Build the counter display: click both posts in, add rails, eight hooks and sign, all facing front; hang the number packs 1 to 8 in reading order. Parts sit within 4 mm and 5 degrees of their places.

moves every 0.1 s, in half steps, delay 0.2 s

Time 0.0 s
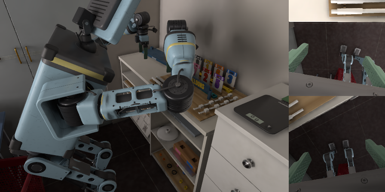C534 R531609443499600501524501403110e524589375 L497617534500600500524500403110e441596575

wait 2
R500502500 L500502500
Re500496497 Le494494501
hold
Re497488493 Le492484501
Re497488493 L500504500e489480502
R500500500e496484492 Le489478502
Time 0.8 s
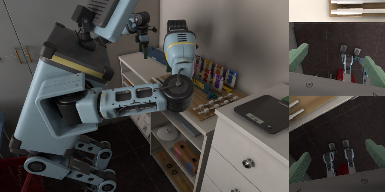C534 R531609443500600501524501403110e524588374 L497617534500600500524500403110e440595575

Re496486492 Le490480500
R500502500e496482492 Le487476501
Re496482492 Le487474501
Re495484494 Le490478500
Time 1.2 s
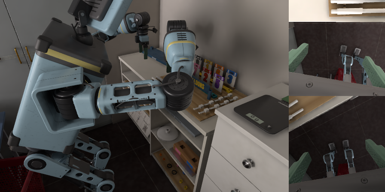C534 R531610443499600501524501403110e523585373 L497617533500600500524500403110e438590575

Re493482493 Le491476499
R500502500e492478494 L500502500e490472497
Re490476493 Le488468499
Re490476493 Le490470497
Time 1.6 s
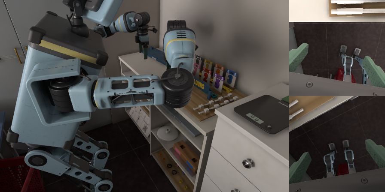C534 R531610443499600500524501403110e522579371 L497618533500600500524500403110e435583575

Re489478495 Le491472496
Re486476495 L500500500e491468496
R500500500e485472494 Le489464495
Re484470496 L500500500e490464493
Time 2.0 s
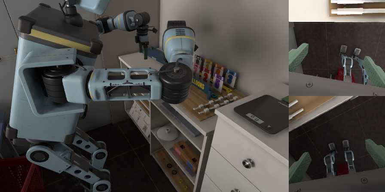C534 R531610443499600500524501403110e519574370 L497618534500600500524500403110e432576574

R500498500e482472497 L500498500e490468493
Re487480498 Le495478494
hold
R500498500e496492499 L500498500e497492498
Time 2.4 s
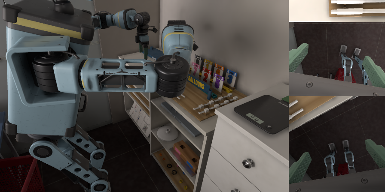C534 R531609443499600501524501403110e516568369 L497617533500600500524500403110e430570573

R500494500
hold
hold
hold
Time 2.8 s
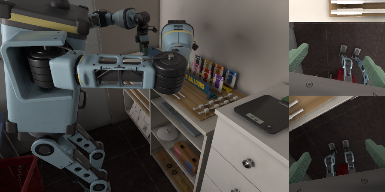C534 R531609443500600501524501403110e515566369 L497617534500600499524499403110e430568572

hold
R495500489503496500460 L492510497498498503500
R490502476506494499460 L487524493495496506500
R485504462507490500460 L479538488491494509500
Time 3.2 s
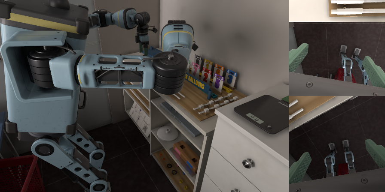C534 R531610443499600501524501403110e515567369 L497617533500600499524500403110e430569573

R482504453510488500460 L473548483490492510500
R476506441513486499460 L464562482488490513500
R469508431516482499460 L459574478486488517500
R462510423516478499500 L455582477483484517500
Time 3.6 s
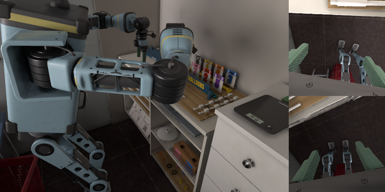C534 R528611436500600506531506405066e514569358 L492625531493600494528496404110e429572573

R457512415516476499500 L451588475483482517500
R454514413516474499500 L449590475484480516500
R451516413516474499500 L450590477485478514500
R453516415516472499500 L452590481489476512500e478524499
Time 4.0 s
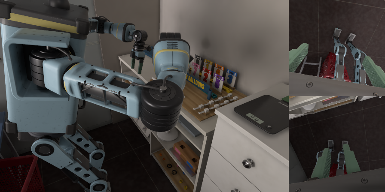C534 R520613419499598518545516412026e506573335 L482643526482596480540489409110e425579573

R455518416514472501500 L453592483490474510500
R456520414514472501500 L456592486491474506500
R459518414514470501500 L455594487493474503500
R465514416513472499500 L460594491497474500500
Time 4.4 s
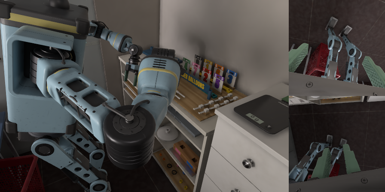C534 R508617397495595531565526428026e482572307 L470666521478591466560485421110e418587572

R470512422513476499500 L462596495498474499500
R473506434513480502500 L467598498499474494500
R477500446510484503500 L467598501501474491500
R481494462509490501500 L470598503503476485500
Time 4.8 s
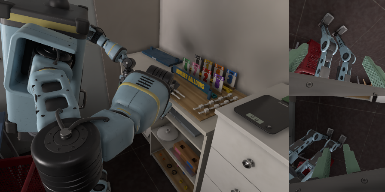C534 R501620380489591539577533445026e462564294 L461688519485590460574484435110e413595570

R484492474506496502500 L473598507503478482500e482532487
R491496486503498502500 L473598507505480479500
L475600507508480476500
L474598506507480473500
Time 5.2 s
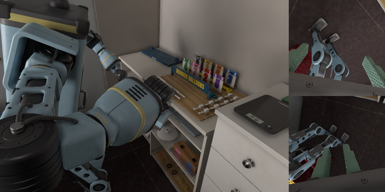C534 R497619373486589544580537452026e455560292 L456707520499591459582477448110e410600568

L473596503507480470500
L472588497507482470500
L469580492508486471500
L461572489510486473500
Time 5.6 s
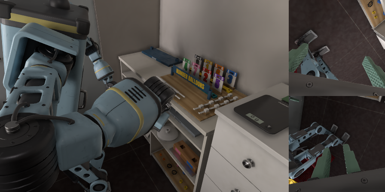C534 R497619372485588544580537453026e454559292 L450729521523591466584463459110e405612561

L454564489510486475500
L448556487511484478500
L442550481511484481500
L436546476512484487500
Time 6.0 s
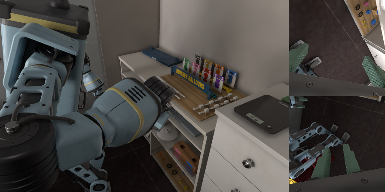C534 R497619372485588544580537453026e454559292 L441745518544586474579449465110e389627545

L443536476511486488500
L452526478509490491500
L464518484508492496500
L478512489505494496500
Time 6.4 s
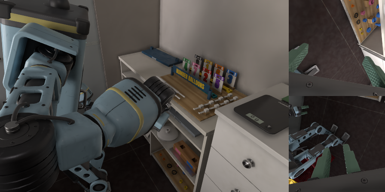C534 R497619372485588544580537453026e454559292 L428754513556581486576442470110e378635527

L491506496
hold
L500500500
hold
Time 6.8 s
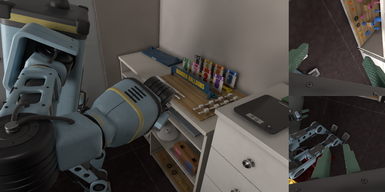C534 R497619372485588544580537453026e454559292 L423757510559580492575441471110e377637520

B501500501
B504503505
B509508513
B515513522
B521517530
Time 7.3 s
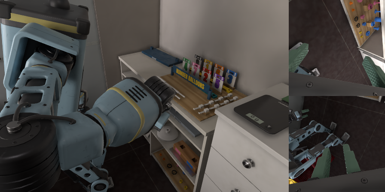C534 R498619374484588544580537454026e458559295 L423757511559580492576441471110e376637521

R502500504 B526521537
B530525543
B534529549
B537532555
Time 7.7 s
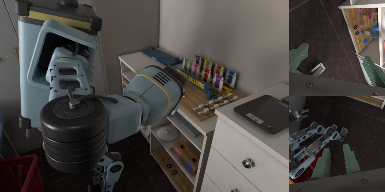C534 R509619390481588543584537461026e474559307 L422757521560580497578441478110e375637527

B540535559
B542537562
B544539565
B545540567
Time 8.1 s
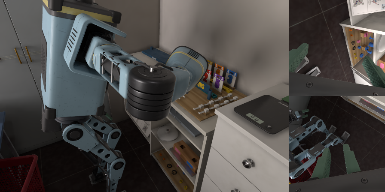C534 R526619425474588539589537475026e505559337 L419757540559580507580441491110e372637538

B545539567
B545539566
B544538564
B542537562
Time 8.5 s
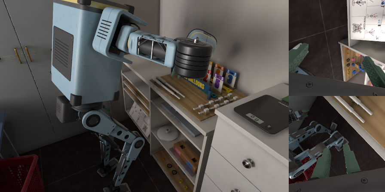C534 R539619478466588532593537496026e543559393 L409757565556580520580441509110e363637554

L500500500 B539534558
B536531554
B533528548
B529525542
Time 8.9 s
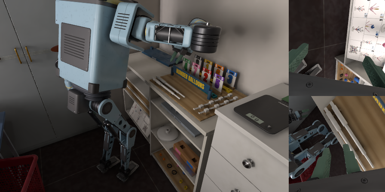C534 R542619518461588525592537511026e557560428 L399757582552580529578441523110e356637561

B524520535
B519515528
B514511520
B508507511
